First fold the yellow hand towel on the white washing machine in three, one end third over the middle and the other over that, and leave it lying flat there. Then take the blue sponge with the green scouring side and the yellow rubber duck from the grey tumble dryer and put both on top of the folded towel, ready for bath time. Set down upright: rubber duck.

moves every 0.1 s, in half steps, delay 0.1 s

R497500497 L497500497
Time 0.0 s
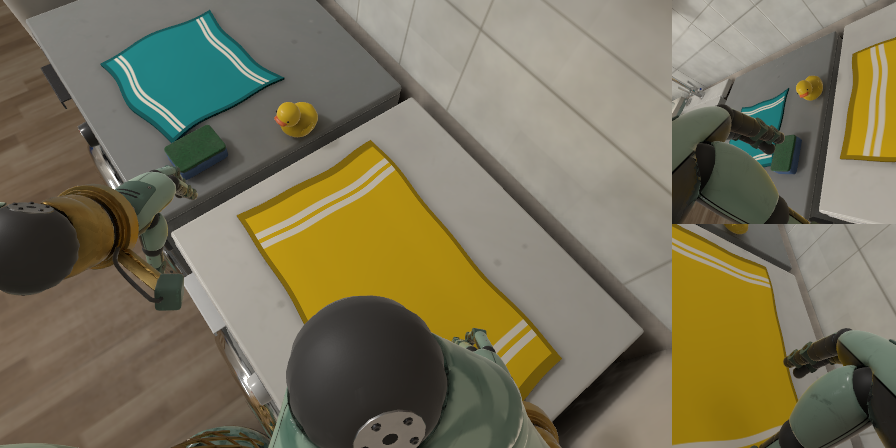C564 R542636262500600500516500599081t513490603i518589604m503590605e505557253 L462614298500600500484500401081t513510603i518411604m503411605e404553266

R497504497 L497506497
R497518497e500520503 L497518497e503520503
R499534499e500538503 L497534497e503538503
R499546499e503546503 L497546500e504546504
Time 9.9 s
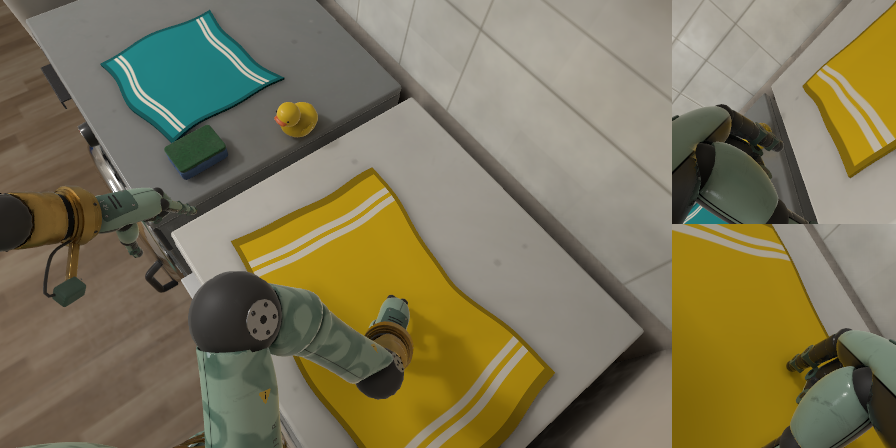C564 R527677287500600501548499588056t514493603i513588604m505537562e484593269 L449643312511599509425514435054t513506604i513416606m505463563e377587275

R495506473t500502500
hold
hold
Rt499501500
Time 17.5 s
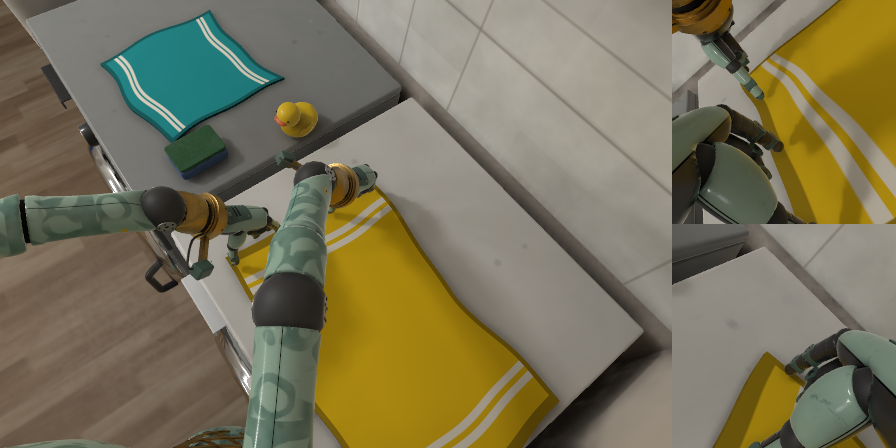C564 R516676345496600507582499557052t513495605i513584605m505537562e494612275 L478675320509599488418500442052t513505604i513417605m505463562e408614289

R498504493
Li500499500
hold
Rt500500499
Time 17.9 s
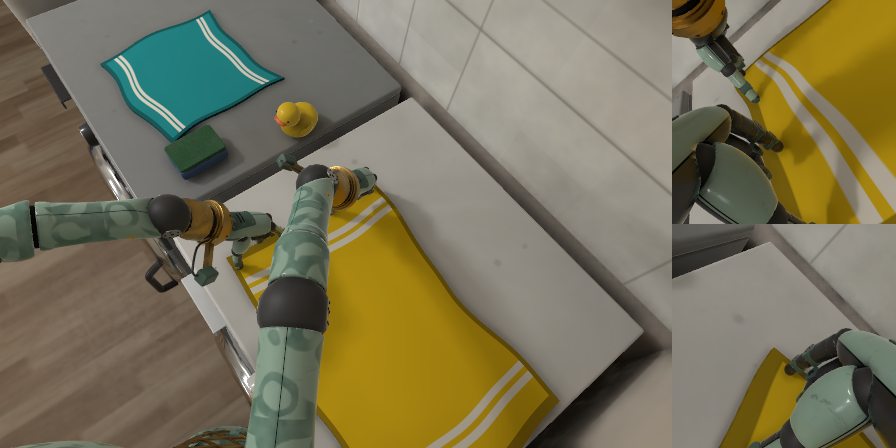C564 R516677345496600507582500557053t513495605i513584605m505537562e495613275 L478677319510599488418501442052t513504604i512417606m505463562e408614289

R498504493 L500504494t499501501
R498506493i500499500 L500508494
R498506493 L500512494i501499499
Lt500499500i501499500
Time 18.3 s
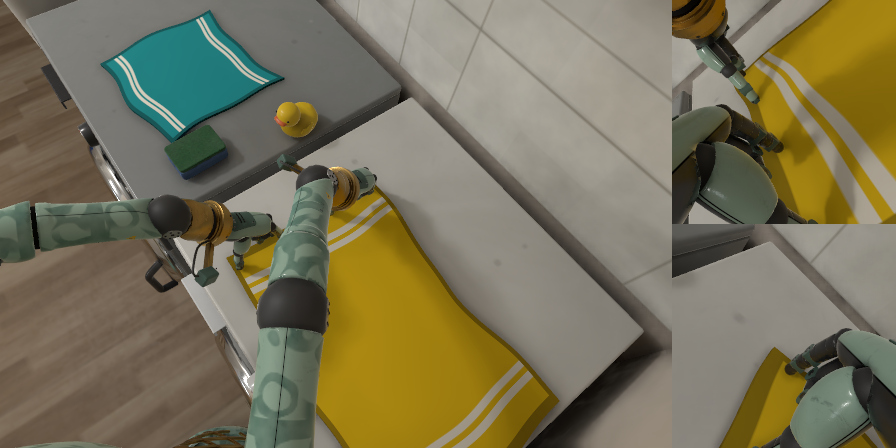C564 R516677345496600507582500557053t513495604i513584605m505537562e495613275 L479677319510599488418501442052t512504605i512417606m505463562e408615289

R498508496 L497512494t501493501i501506501m500500499
R497508494 L498512496t501485501i500514502m500500497
R492508490t500501501 L504510501t501484501i500515502
R487508488i500498501 L512510505t501487501i500512502m500500497
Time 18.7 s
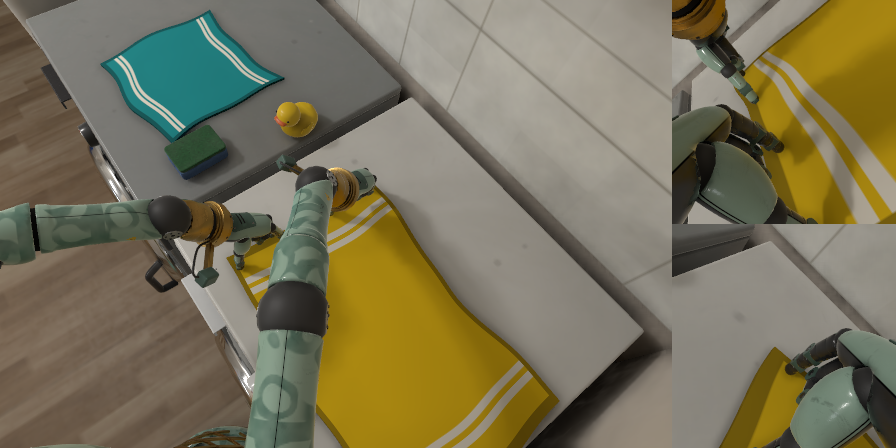C564 R516677345496600507582499557053t513495604i513585605m505537562e494614275 L479677319509599488418501442047t512501605i513421606m505463561e409616289

R484510488 L515512508t500493500i500505500m500500497
R484510488i500497501 L513512509t500498500i500499500
R490510491i500496501 L510512507t500500499i501495499m500500497
Rt500498500 Li500494499
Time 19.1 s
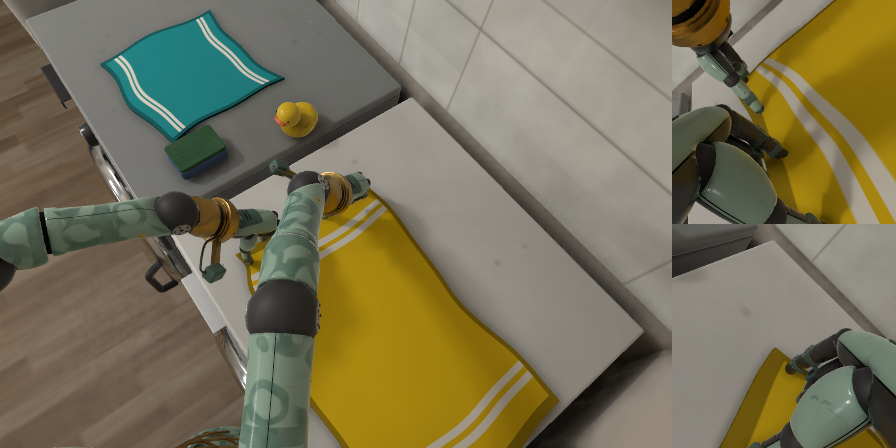C564 R513677342496600507582499558051t513497605i513584605m505537562e492611275 L481677321510599488418501442040t513498605i513428607m505463557e412618289

Lt499500500i500494499
Rt499497499 Li500496499m500500501
Lm500500502
R498510496t500502500i500495500 L501510499t500490501i500505500m500500503
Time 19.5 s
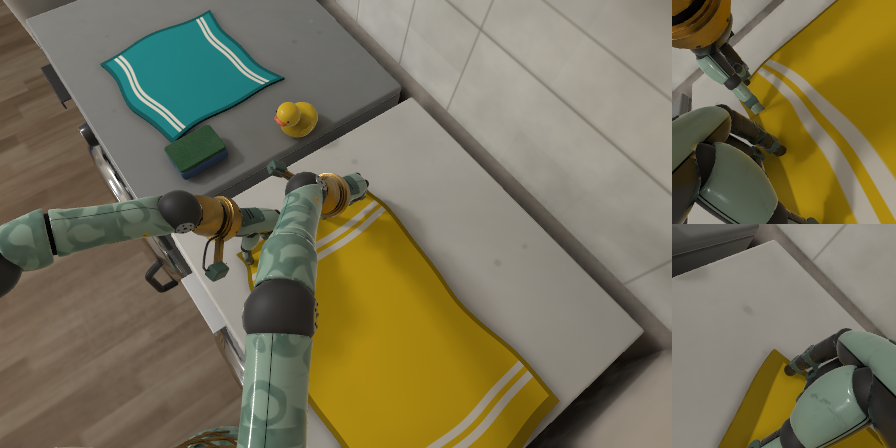C564 R513677343495600507582500558051t513496605i513583606m505537562e492611275 L482677321510599488418501442044t513500605i513424606m505463556e413618289

R493510493t500504500i500496500 L504510501t501477499i501519499m500500501
R490510491t500505500 L507510504t501463495i502533495m500500499
R490510491i500495500 L509510505t502461492i503535492m500500497
R490512491t500503500i500494500 L509510505t503461486i504533486
